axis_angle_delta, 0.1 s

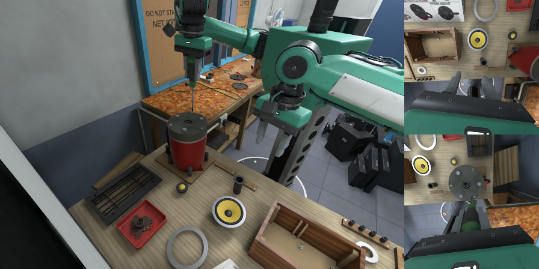R 572 -43 380, 0 0 -100, 50 -86 1, 29. L 506 284 297, 0 0 -100, 20 -98 0, 50. Base. Camera 837 516 602, -39 -69 -61, -88 46 4

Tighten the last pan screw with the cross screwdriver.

right position: -0.1 -0.7 -0.3; gripper: 0.0
left position: 0.0 0.0 0.0
base: 0.0 0.0 0.0
